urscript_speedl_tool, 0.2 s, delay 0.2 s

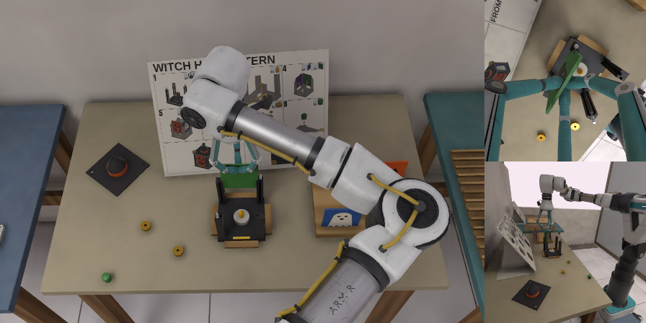R -48 878 563, 4 100 0, 0 0 -100, 0, tips 0 -9 199, 4 1 198, -4 1 198. Base. Camera 1048, -4 83 55, 100 4 0

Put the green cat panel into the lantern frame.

speedl(in_tool([-0.010, -0.008, 0.114, 0.02, -0.03, 0.00]), a=5)
rq_move(225)
set_thumb([0.000, 0.000, 0.000])
set_index([0.000, 0.000, 0.000])
set_middle([0.000, 0.000, 0.000])
set_base([0.000, 0.000, 0.00])
